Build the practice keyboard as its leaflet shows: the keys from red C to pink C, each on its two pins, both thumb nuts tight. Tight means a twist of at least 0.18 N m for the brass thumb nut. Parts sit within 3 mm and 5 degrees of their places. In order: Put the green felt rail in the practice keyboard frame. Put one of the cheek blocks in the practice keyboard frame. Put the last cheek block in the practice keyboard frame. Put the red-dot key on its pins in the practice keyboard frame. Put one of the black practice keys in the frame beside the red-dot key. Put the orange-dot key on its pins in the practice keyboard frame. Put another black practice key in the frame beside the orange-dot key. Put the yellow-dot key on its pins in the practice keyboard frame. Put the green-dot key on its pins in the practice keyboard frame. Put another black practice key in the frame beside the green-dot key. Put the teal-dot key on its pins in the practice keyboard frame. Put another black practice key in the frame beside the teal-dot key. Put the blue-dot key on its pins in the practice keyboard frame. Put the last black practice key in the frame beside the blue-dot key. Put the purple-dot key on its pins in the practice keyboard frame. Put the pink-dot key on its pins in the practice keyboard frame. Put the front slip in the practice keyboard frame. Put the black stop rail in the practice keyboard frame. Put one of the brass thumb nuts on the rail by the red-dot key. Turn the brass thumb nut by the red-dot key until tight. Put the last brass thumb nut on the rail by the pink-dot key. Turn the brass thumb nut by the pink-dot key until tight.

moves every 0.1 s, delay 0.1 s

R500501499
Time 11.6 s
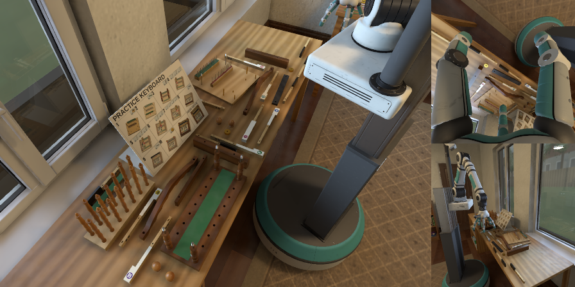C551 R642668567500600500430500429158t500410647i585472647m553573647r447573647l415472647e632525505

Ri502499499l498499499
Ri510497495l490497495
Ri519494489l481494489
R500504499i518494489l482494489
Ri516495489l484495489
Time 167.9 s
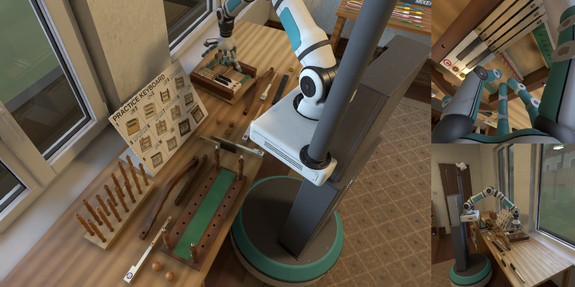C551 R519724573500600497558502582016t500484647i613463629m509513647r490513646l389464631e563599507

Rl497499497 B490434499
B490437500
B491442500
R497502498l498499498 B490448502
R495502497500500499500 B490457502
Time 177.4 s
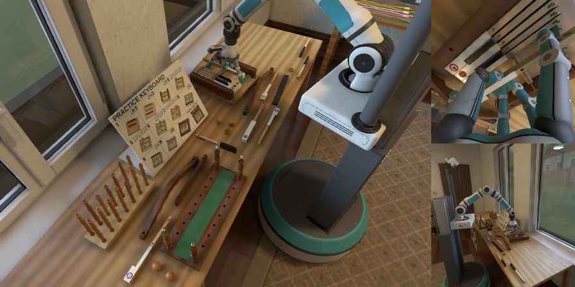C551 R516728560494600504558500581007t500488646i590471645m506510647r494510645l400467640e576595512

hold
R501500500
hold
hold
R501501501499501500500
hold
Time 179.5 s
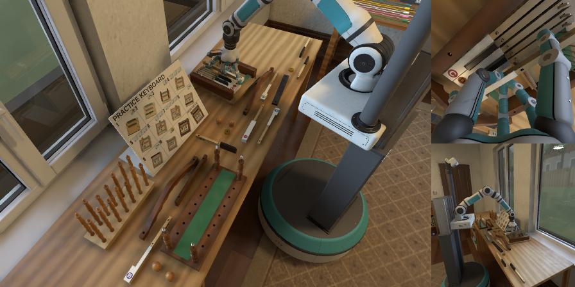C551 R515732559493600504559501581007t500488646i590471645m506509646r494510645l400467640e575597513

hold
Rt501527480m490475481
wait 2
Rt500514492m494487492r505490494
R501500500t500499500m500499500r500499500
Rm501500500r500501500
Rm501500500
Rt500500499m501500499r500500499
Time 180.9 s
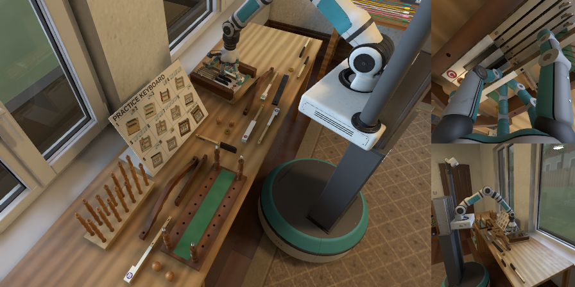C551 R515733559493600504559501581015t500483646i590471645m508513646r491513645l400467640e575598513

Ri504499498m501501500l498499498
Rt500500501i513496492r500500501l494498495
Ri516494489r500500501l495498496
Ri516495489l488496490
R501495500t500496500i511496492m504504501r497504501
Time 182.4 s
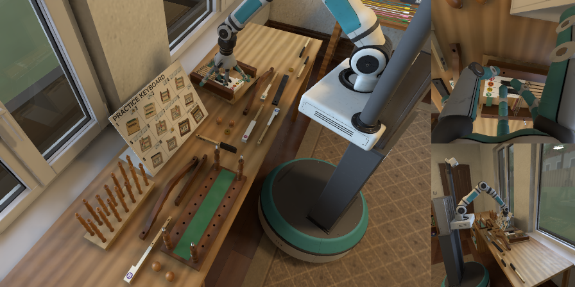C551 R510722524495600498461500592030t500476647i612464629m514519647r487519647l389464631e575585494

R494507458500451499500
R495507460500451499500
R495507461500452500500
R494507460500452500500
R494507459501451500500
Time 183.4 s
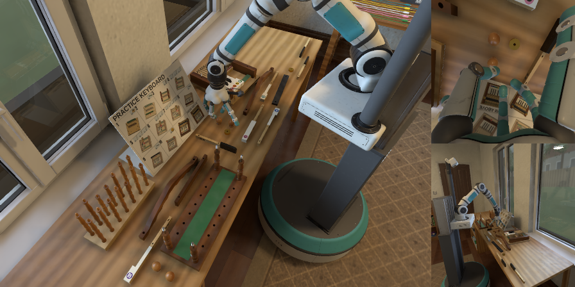C551 R502730476501600499421500439030t500476647i612464629m514519647r487519647l389464631e565588472

R493509452500464501500
R495508460500474501500
R496505470500484501500
R498503482500492500500
R500502493
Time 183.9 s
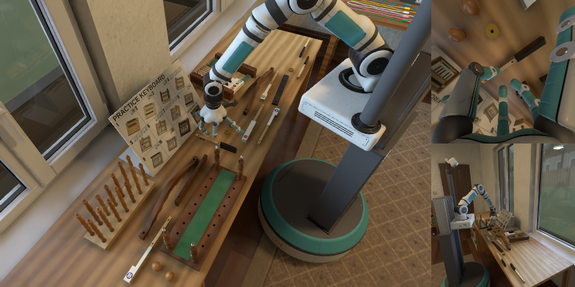C551 R499733457501600500454501411030t500476647i612464629m514519647r487519647l389464631e563592461

hold
R501500500
hold
R501504500
R501512500500499501500
R501520501
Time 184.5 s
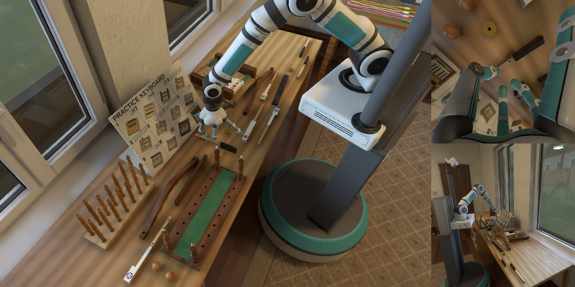C551 R499735457500600500455500411030t500476647i612464629m514519647r487519647l389464631e562593461

R501524501500499500500
R501524500
R502522500
R501518500t500504500m498497500r502497500
R500512500t500506500m497496500r503496500
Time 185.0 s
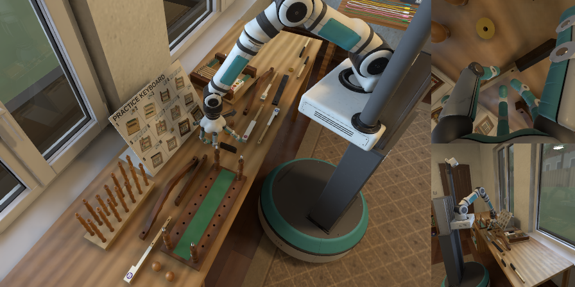C551 R499746457501600500456500410030t500477647i612464629m514519647r487519647l389464631e557600461

R501507500m497496500r503496500
R502503500t500506500m497495500r503496500
Rt500506500m497495500r503496500
R501501500t500506500m497495500r503495500
Rt500506500m496495500r503495500
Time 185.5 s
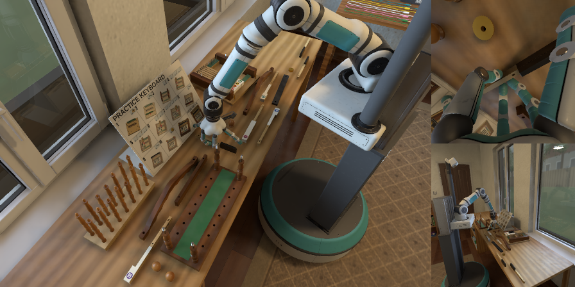C551 R499749457500600500456500410013t500487647i612464629m509512647r491512647l389464631e556602461

Rm496495500r503495500
Rt500503499m498498499r501498499
Rt500513492i497501502m494491493r506491493l500501500
Rt500523483i495502505m489483485r512484486l503501503
Rt500528478i494502505m486478481r515479482l506502505
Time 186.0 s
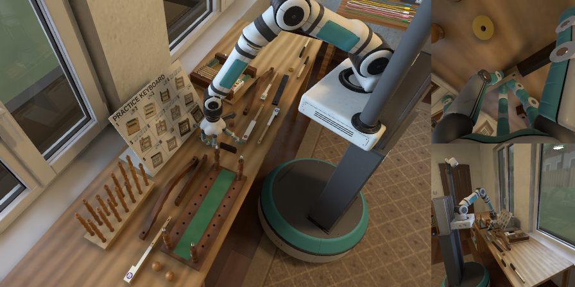C551 R499749457501600500456500410007t500489647i610464631m506510647r493510646l391465633e556603461

R501495500i494502505l506502505
R501486500t500526480i494502505r513479483l506502505
R504477505i494502505l506502505
R508470514i494502504
R514470527500501500500i494502504
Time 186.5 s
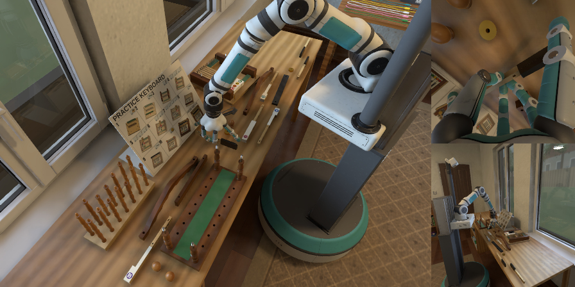C551 R500740460500600500456500410006t500490646i602467639m506510646r494510646l399467639e560595463

R520475541i494502504
R524483551500502500500i493502504
R526489555500502500500
R526492556500502500500
R524492556500503500500i497501501
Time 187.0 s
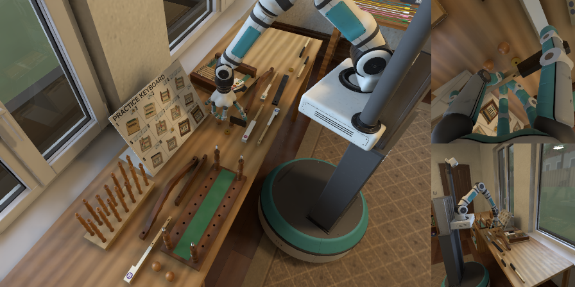C551 R512731486500600499453499412006t500490646i593470644m506510646r494510646l400468640e569585477

R521491557501503500500
R516491559501503500500i497501501m488478482r512478483
R510491560501503500500
R504491561501503499500
R498491561501503499500
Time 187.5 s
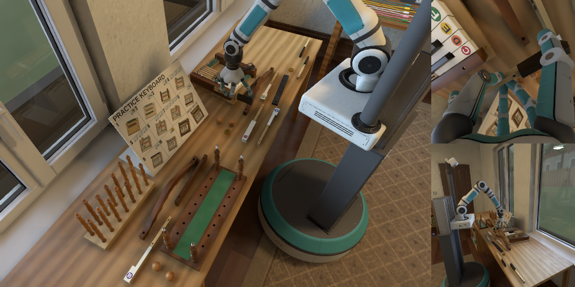C551 R519726518500600500448500415006t500490646i590471645m506510646r494510646l400468640e576583492

R492491561501504500500
R487491560
R483492558500503500500
R481493557500503500500
R480495557501502501500m489477483
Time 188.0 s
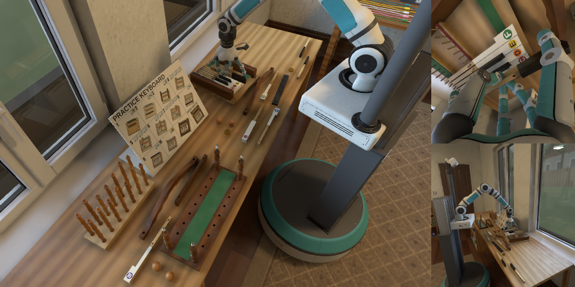C551 R511721550500600499443499418006t500490646i590471645m506510646r494510646l400468640e575592507

R481500552501502501500
R484507543
R489513529
R495517516
R499514506
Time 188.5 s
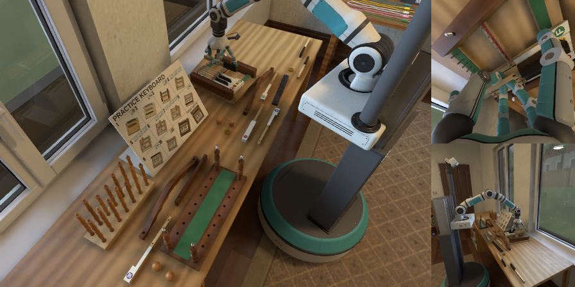C551 R504724570500600499442499419006t500490646i590471645m506510646r494510646l400468640e571606516

R501507501
Rm489477483r511478483
hold
hold
R502503501500501499500
R502506501500501498500
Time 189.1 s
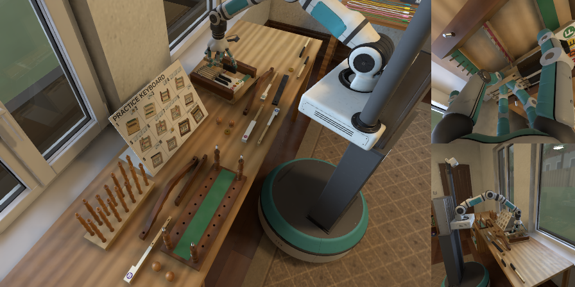C551 R504727571500600500441500419006t500490646i590471645m506510646r494510646l400468640e570609517

R502505501
hold
hold
Rm490477483r510477483
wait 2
R501501499
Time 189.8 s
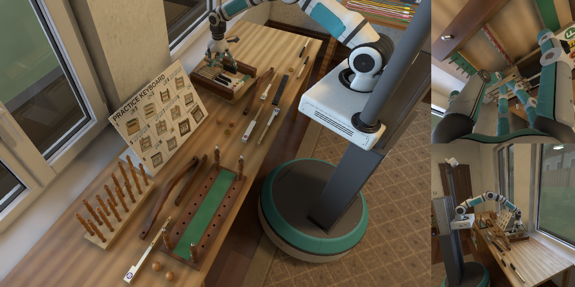C551 R504729571501600500441501419006t500490646i590471645m506510646r494510646l400468640e570611517

R501502499501500500500
R501503499
R501504500
R502505500
R502505500
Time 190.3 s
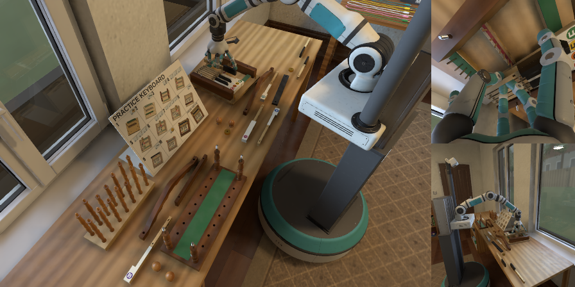C551 R504730571502600501441502419006t500490646i590471645m506510646r494510646l400468640e569611517

R501505500
R501505500
R501505500
R501506500m491476483r509477484
R501506500
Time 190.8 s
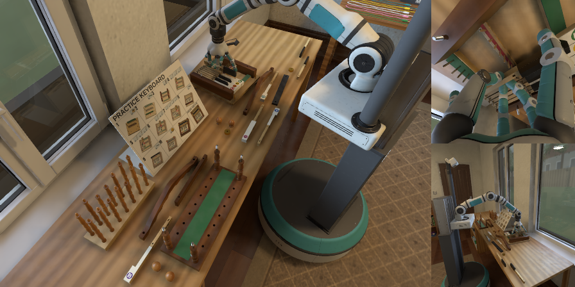C551 R504733571502600501441502419006t500490646i590471645m506509646r494510646l400468640e569613518

R501505500
R501504500
R501505500
R501504500
hold
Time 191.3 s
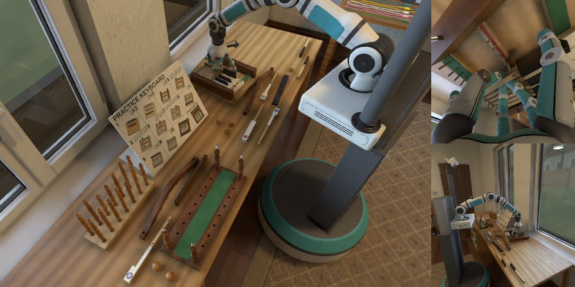C551 R504735571502600501441502419006t500489646i590471645m506509646r494509646l400468640e568614518

hold
R501500500
hold
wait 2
R501501500t500518489m494486491r506487491
R502502500t500503499m499497499r501497499
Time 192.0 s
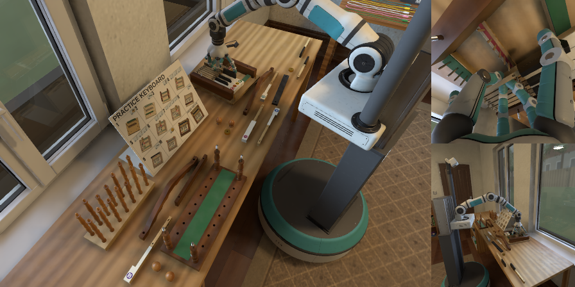C551 R504735571502600501441502419006t500489647i590471645m507509646r494509646l400468640e568614518

R502503500t500499500m500501500r499500500
Rm501501500r500501500
Rt500500499r499501500
Rt500500499m501501500r499501500
Rt500498499m502502500r498502500
Rt500498499m503503500r497503500
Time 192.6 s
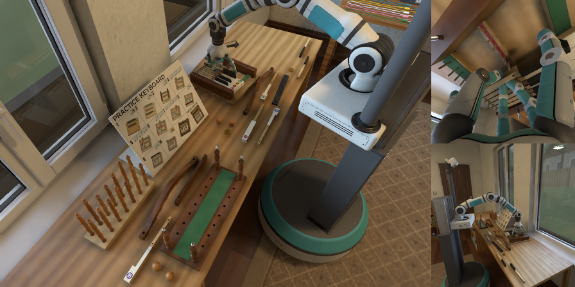C551 R504735571501600501441501419010t500486647i590471645m507510646r493511646l400468640e568615518

hold
Rm504503501r499501501
hold
hold
Rm504503502
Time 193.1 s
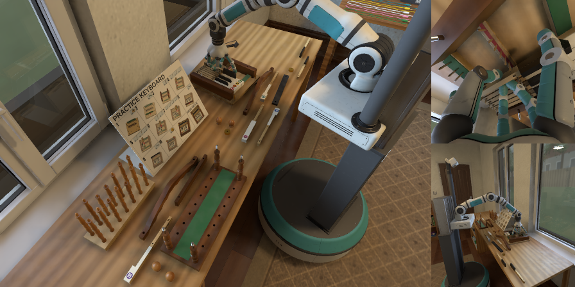C551 R504735571501600501441501419013t500484646i590471645m507512645r492512646l400468640e568615518

Rm505502502
R502499499
R502492499
R502485494m505502502r499500500
R500480483500499500500i504499498m501501501l498499498
R499482472i513496492m498500500l493498494
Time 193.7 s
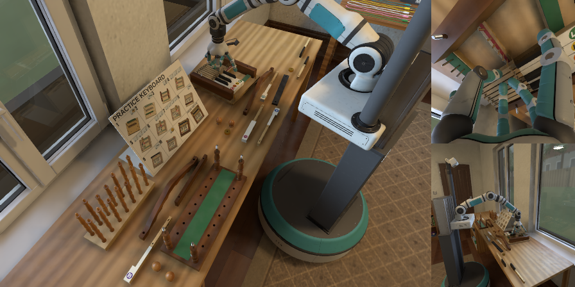C551 R504730568501600501441502419016t500484646i590471645m512514647r491512646l400468640e569609516

R498486467i516495491l492497494
R498491468i515495490r500501500l490497492
R499494475i511496491l493497494
R500496484i507497494l495498496
R500498493i505498495
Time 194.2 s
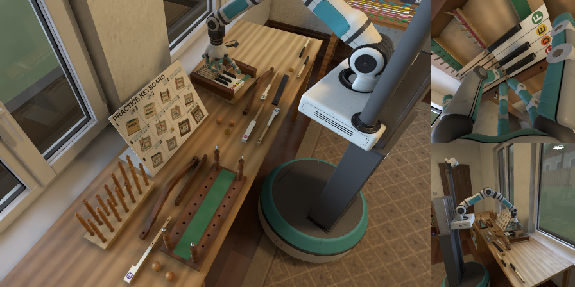C551 R503725554502600501442502419016t500484646i608465633m510513647r491513646l390464631e569601509

hold
Rl499500499
hold
Ri502499498 B500499500
Ri502499498 B502494500
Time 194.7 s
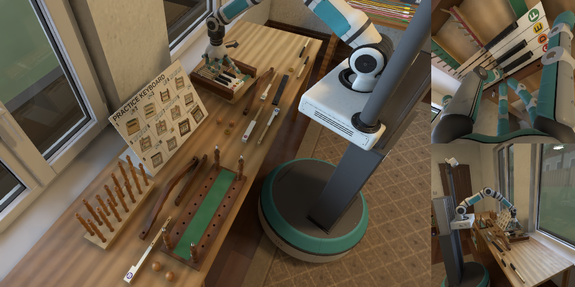C551 R502724553502600501442502419016t500484646i608465633m510513647r491513646l389464631e569600508

B504485500
Rl497499497 B506476500
B508467500
Ri505499495 B510460500
B512453500
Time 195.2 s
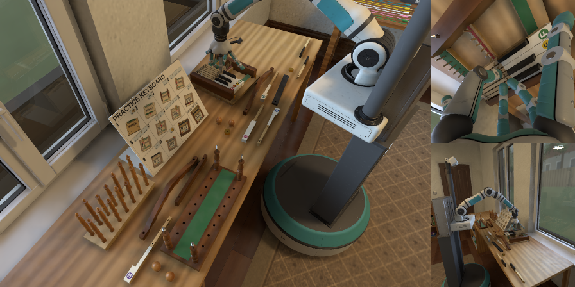C551 R510724566502600501441502419016t500484646i608465634m510513647r491513646l388464630e577600521

B514447500
B515442501
B516438501
B518434500
B518432500
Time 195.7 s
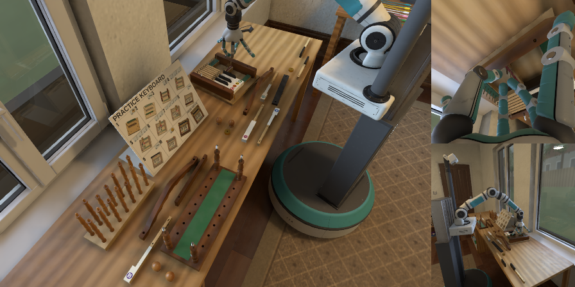C551 R525725591502600500442501419016t500484646i608465633m510513647r491513646l388464630e589601543

B517432500
B517433500
B517435500
B516438500
B515442500
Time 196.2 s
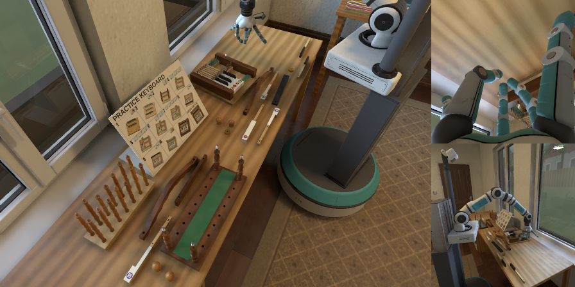C551 R544724626502600501442501419016t500484646i608465633m510513647r491513646l388464630e611600581

R501500499 B514446501
B512452501
B510459500
B509467500
B506475500
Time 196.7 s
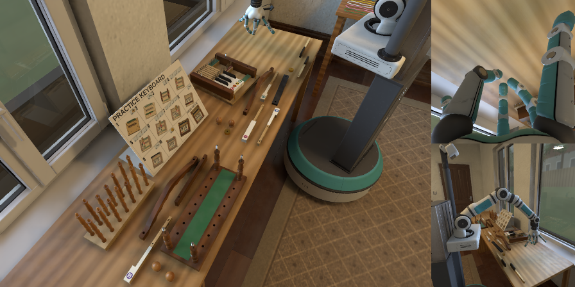C551 R556724646501600501442501419016t500484646i608465633m510513647r491513646l388464630e622600599

B504484500
B502493500
hold
hold
hold
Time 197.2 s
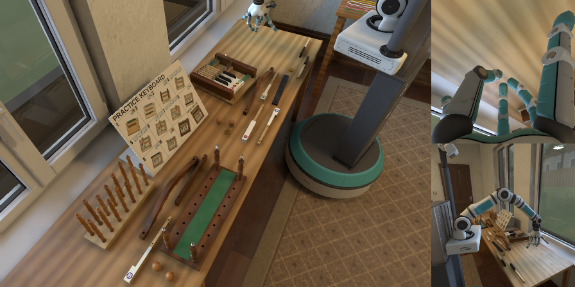C551 R559724651502600501442502419016t500484646i608465633m510513647r491513646l388464630e626600606

hold
R503500491500498500500
R504500479500495500500
R506500465500490500500
R507500456500484501500
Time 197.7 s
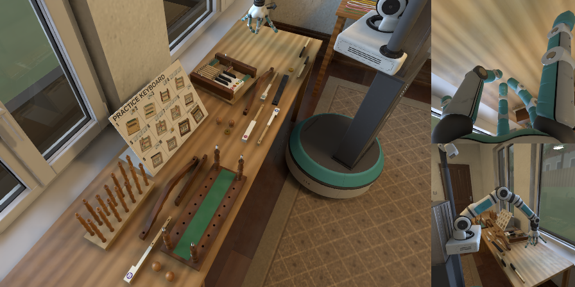C551 R560724643502600501448502414016t500484646i608465633m510513647r491513646l388464630e626597602

R508500446500477501500
R509499438499470500500
R510499435499464500500
R511500436499461500500
R511500436499459500500
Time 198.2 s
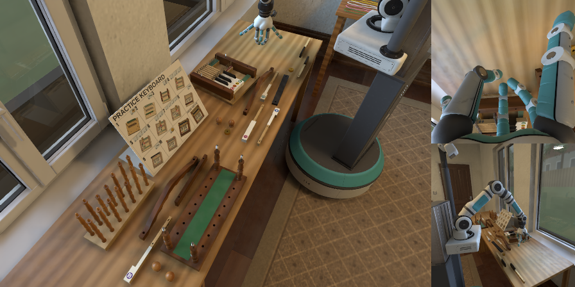C551 R564724614500600501497501400016t500484646i608465633m510513647r491513646l388464630e628588590

R510500435499458500500
R510500434499459500500
R510500435499460500500
R511499435499463500500
R510499437499468500500
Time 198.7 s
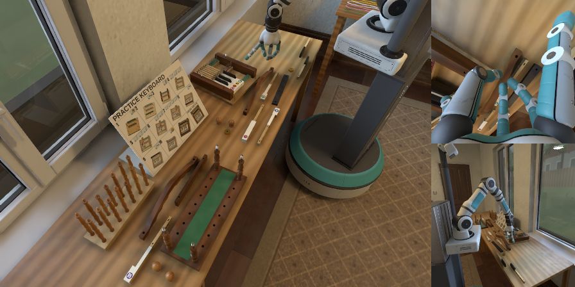C551 R569724575500600501572501430016t500484646i608465633m510513647r491513646l388464630e630580569

R509499444499475500500
R507500453499482500500
R505500465499489500500
R504500476499494500500
R503500488
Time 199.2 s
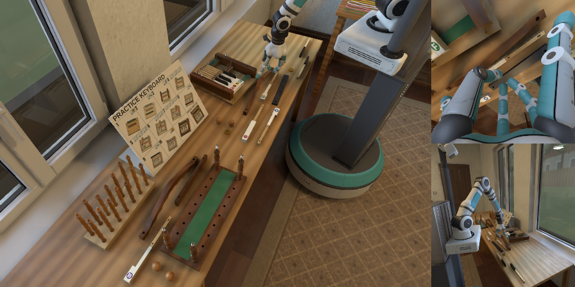C551 R572723553500600501589501455016t500484646i608465633m510513647r491513646l388464630e632579559

hold
hold
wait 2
Ri503499497r499500501l499500499
Rt500505500i494503505m500501502r499501502l509504508
Rt500520496i467513520m500500503r499503505l534514522
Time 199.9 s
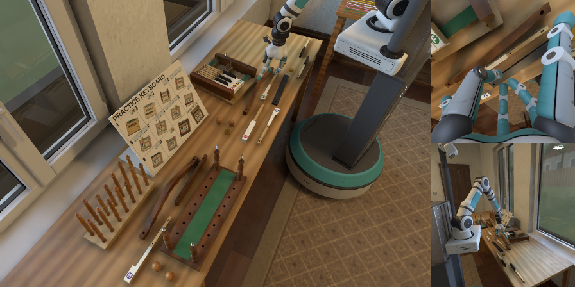C551 R573723551500600500590500456016t500484646i608465633m510513647r491513646l388464630e632579558

Rt500531491i442522523m504506507r497508508l561525526
Rt500532487i434525516r496509507l569528518
Ri451518506m501502504r499504503l549520508
Ri471511499m499499501r501501501l526511500
Rt500506494i486505498m500500501l512505499
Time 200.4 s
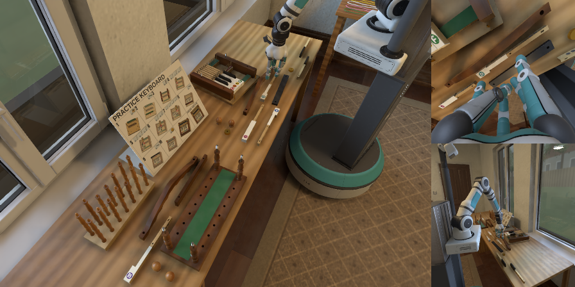C551 R573723551500600500590500456030t500519635i540491658m514520654r486523655l458492658e632579558

Rt500504496m501502501
R500501498501500500500
R497504490503500500500i498501499l501500500
R493507480506499500500l502500499
R487512467513499499500
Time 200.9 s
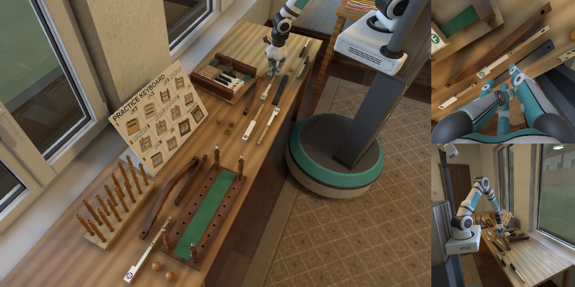C551 R571724548500600503590501456035t500526630i525496655m514521656r488522656l470497656e630581554

R482516458519499498500l502501499
R481522457519498499500l502501500
R484526463515498500500
R491526479508499500500
R498523494l500500499
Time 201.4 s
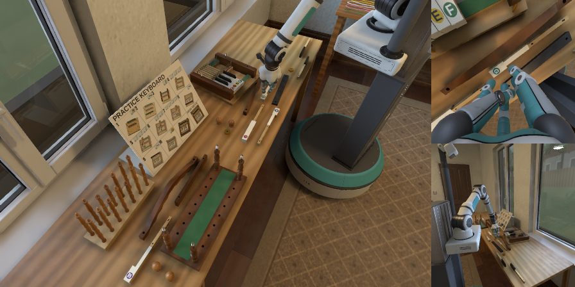C551 R563733530502595530591511460035t500526630i525497655m514521656r488522655l473498656e622596537

R501518501l501500499
R501514500
R500512500500500501500l502500499
R501510501l495499501
R503507503l494498501
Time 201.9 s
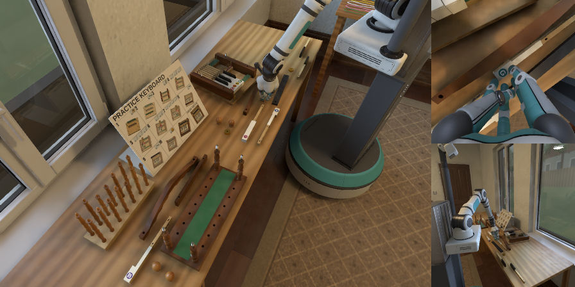C551 R562743528502595532591512461035t500526630i525497655m514521656r488522655l480500654e618604533

R505503506l492498501
R506501510
R506500513l494498501
R509500518
R511500522
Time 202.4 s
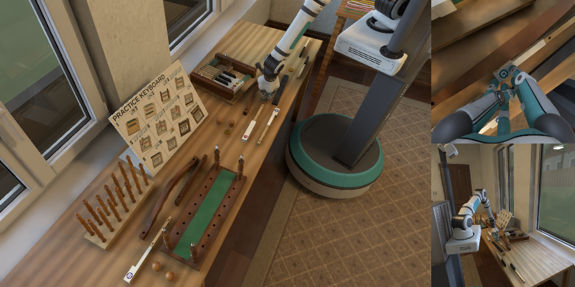C551 R564744532502595532591512461035t500526630i525497655m514521656r488522655l479500654e618603535

R512501524
R513500525
R513500524
R513500524
R513500525
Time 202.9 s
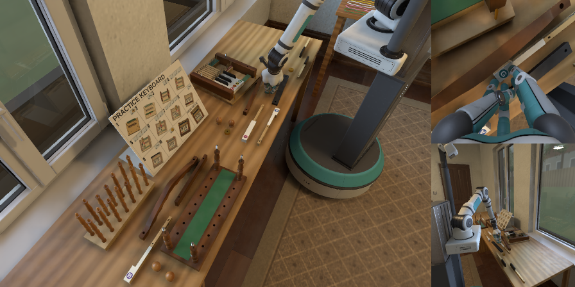C551 R570744546501595532591512461035t500526630i525497655m514521656r488522655l479500654e619597543

R513500525l494498501
R512500525
R512501524
R510501520
R508501513
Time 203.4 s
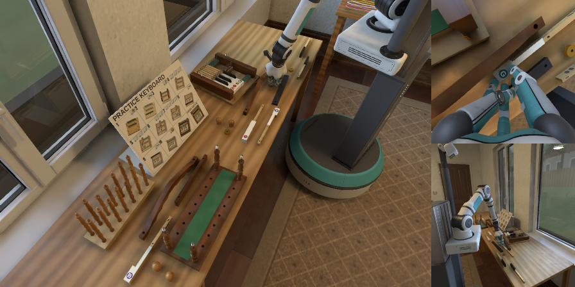C551 R577744559502595532591512460035t500526630i525497655m514521656r488522655l479500654e619594549

R504499505
R500496498l495498501
R499489497
R500481499500501500500
R502472503499505500500
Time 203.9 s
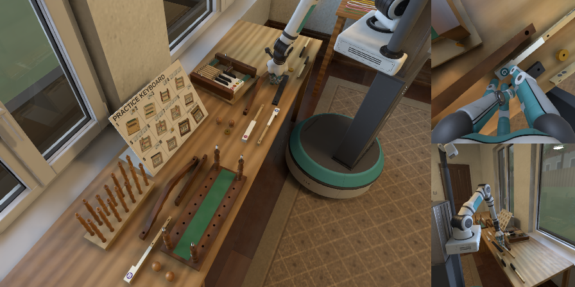C551 R577741561502595532591512460035t500526630i525497655m514521656r488522655l479500654e622590550

R504468506499512500500
R506472512498526500500
R507480517496539501500
R507489519496545502500
R507494518496546503500
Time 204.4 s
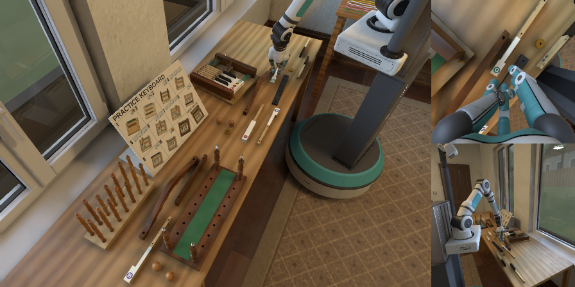C551 R580728565511596526571511430035t500526630i525497655m514521656r488522655l479500654e628583556

R508497517497546503500
R508498517498546503500
R507499516498546504500
R507500516499546505500
R508501516500546505500
